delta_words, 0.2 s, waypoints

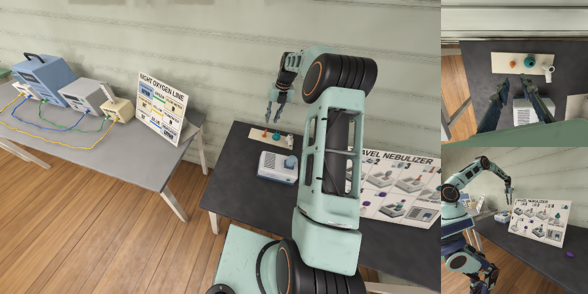R 268 544 615, 0 100 -1, 100 0 -6, 30. Base. Camera 708, 0 79 62, 100 0 0

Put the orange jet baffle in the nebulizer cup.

R left 5 down 31 away 18 tipaway 1 B500500500
